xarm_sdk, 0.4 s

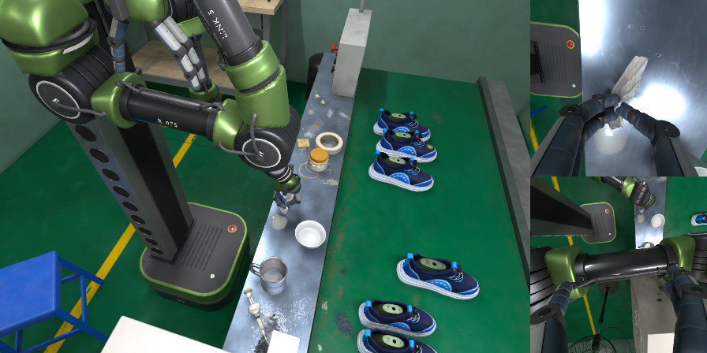R 262 -216 1399, 0 0 -100, 100 0 0, 126, tips 0 -75 146, 12 74 147, -12 74 147. L 454 20 764, 1 0 -100, 100 0 1, 0, tips 0 5 142, 12 -6 144, -12 -6 144. Camera 573 -613 1680, -19 61 -77, 96 29 -1
right.set_servo_cartesian([262.0, -216.1, 1399.3, -179.9, 0.0, 90.0])
right.set_gripper_position(850)
right.move_thumb(0.0, -74.8, 145.6)
right.move_index(11.5, 73.6, 146.7)
right.move_middle(-11.5, 73.6, 146.7)
left.set_servo_cartesian([453.6, 19.9, 764.0, 179.4, 0.2, 89.9])
left.set_gripper_position(0)
left.move_thumb(0.0, 4.6, 141.6)
left.move_index(11.5, -6.4, 143.8)
left.move_middle(-11.5, -5.9, 143.9)

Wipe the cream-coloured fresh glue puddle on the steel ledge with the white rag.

right.set_servo_cartesian([262.2, -217.3, 1399.1, -180.0, 0.0, 89.9])
left.set_servo_cartesian([440.1, -7.3, 759.4, 179.7, 0.1, 89.8])
left.move_thumb(0.0, -8.0, 135.3)
left.move_index(11.5, 4.5, 138.8)
left.move_middle(-11.5, 5.4, 139.1)
